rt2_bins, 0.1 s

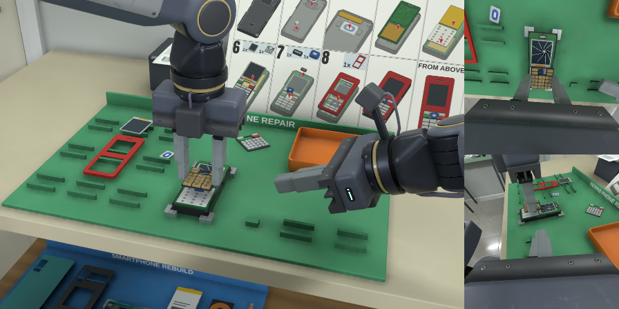R 493 107 60, -21 86 -45, 97 24 0, 0. L 442 212 58, 0 0 -100, 41 -91 0, 37. Camera -16 -212 468, 66 53 -52, 64 -77 2

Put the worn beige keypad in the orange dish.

0 128 128 128 128 128 128 253 135 129 130 128 128 126 179
